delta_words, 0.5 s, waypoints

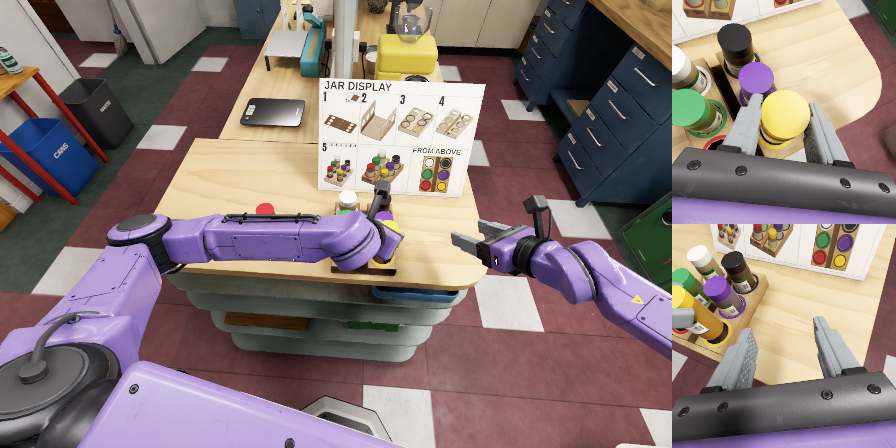R 279 508 348, -35 59 73, 90 0 43, 60. L 112 527 363, 44 71 56, 79 0 -62, 45. Base. Camera 661, 0 81 59, 100 0 0

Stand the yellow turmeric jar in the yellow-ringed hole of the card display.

R right 0 L left 2 down 44 close 10 B500500500
